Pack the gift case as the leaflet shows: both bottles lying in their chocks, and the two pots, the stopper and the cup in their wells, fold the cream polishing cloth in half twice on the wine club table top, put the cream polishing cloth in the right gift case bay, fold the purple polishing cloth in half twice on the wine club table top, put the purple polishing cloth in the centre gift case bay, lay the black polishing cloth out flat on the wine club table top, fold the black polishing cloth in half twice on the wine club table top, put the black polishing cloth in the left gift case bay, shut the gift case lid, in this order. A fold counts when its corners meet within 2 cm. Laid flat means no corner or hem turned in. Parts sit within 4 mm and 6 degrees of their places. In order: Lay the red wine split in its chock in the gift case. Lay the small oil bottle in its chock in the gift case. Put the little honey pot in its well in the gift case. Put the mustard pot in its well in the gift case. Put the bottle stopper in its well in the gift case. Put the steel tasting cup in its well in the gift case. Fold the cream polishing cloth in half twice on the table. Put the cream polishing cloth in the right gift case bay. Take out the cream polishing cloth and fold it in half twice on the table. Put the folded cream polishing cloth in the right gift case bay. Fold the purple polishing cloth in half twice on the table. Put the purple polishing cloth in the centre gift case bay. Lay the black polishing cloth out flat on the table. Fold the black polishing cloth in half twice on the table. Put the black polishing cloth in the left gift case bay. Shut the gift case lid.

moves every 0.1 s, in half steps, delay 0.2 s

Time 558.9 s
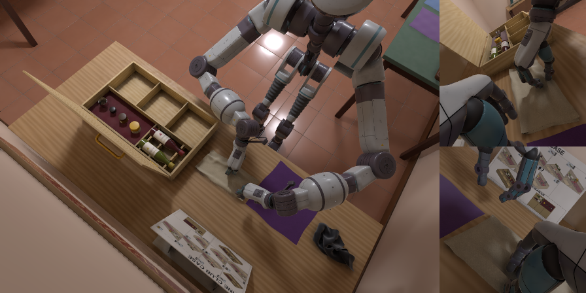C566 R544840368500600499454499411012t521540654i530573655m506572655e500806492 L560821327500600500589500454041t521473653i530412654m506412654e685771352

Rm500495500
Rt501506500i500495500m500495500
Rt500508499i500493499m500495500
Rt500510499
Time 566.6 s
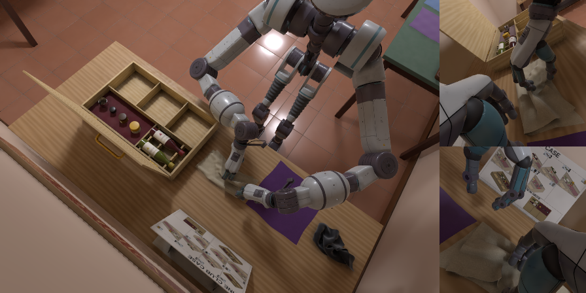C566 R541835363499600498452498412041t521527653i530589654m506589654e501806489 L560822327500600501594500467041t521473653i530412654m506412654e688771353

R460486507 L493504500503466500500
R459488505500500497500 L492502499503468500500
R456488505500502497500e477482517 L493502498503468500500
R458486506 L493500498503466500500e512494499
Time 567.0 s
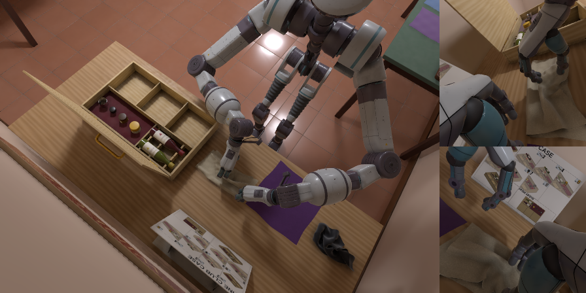C566 R534832365501600498452499412042t521527653i530589654m506589654e498803491 L558822327500600502599501490039t521471653i530413654m506413654e691772354

R459486505499500498500t500501500 L494502499503466500500t500497500i500501500
R460486507500500497500 L493502500501468502500t500499500m500501500
R458486506500500497500 L494504499502468499500t500498500
R456486505500500497500i500499500m500499500 L494502499502468499500t500501500
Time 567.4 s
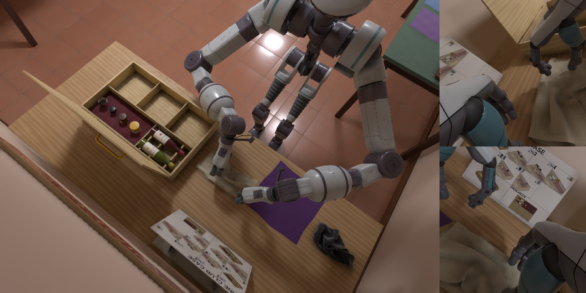C566 R526829366502600498452499413041t521527653i530589654m506589654e494800494 L557822327499600505599501514037t521470653i530413654m506413654e693771354

R456488505498500497500t500503500i500498500 L493502500501466502500
R458490504498502497500t500501500i500499500 L492506506501466502500
R457494502t500503500i500499500 L493506508501468502500
R456498498499504498500t500506499i500496500m500498500 L493506508501468502500
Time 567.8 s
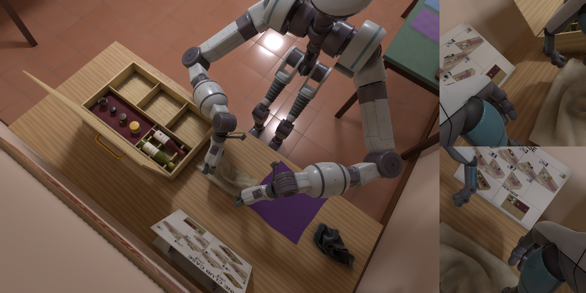C566 R517826367504600498451500413039t522529653i530588654m506588654e491797498 L556823327497600506593500537037t521471653i530414654m506413654e694772354

R455500496499504498500t499500500i500500501m500500501 L492506506501466502500
R456498498498504497500t500504500i500497500m500498500e490488510 L489506505501466502500t500499500i500501500m500501500
R456498498499504498500t500497501i500501500m500499500e490486510 L489506508500468500500t500497500
R458498496499504498500 L492506509500470500500t500499500
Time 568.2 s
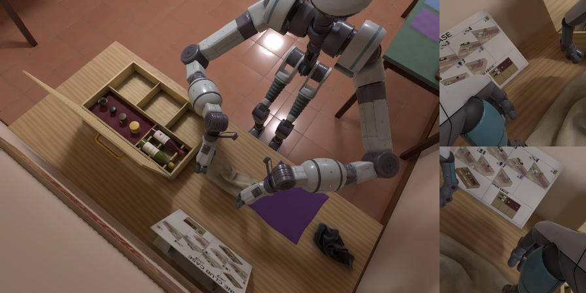C566 R508826367506600497449500414034t521532653i530586655m506587655e489796500 L554824328495600507581501558037t521471653i530414654m506413654e693776355

R468500496499504498500t500498500i500501500 L494504505500474500500t500497500i500502500m500501500
R479500498 L495502504500482500500t500501500i500500501m500500501e489504498
R492500499
R496498498 L500500500i500499500m500499500
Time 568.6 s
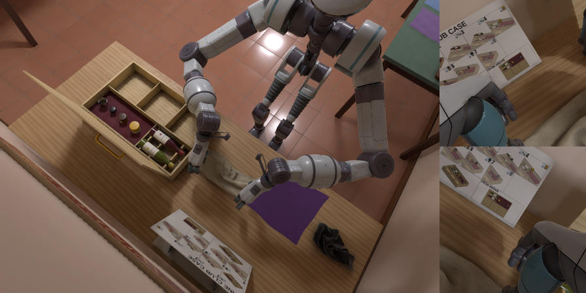C566 R500825366507600496447501415035t521530653i530586655m506586654e488794502 L552825329493600506568500573033t521468653i529415654m506415654e690779357

hold
R500500500
hold
hold
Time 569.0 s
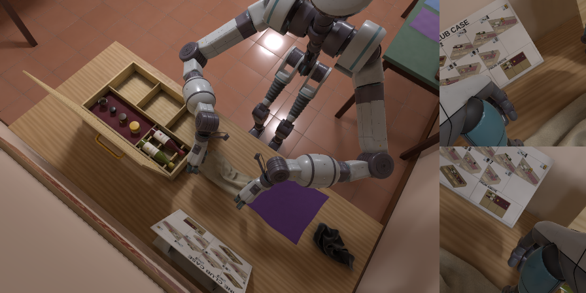C566 R499825366507600496447500415035t521531653i530586655m506586654e487794502 L552825329493600506567501574035t521470653i529414655m506414654e689779356

hold
R506502508t500498500i500501500m500501500 L500504503500498500500
R513504518500498500500i500502500 L501508504499498498500t500501500i500499500
R519508526501496502500t500496500i500503500m500503500 L500514507498496497500
R522508531t500498500i500501500m500501500 L500516507498496497500i500499500m500499500
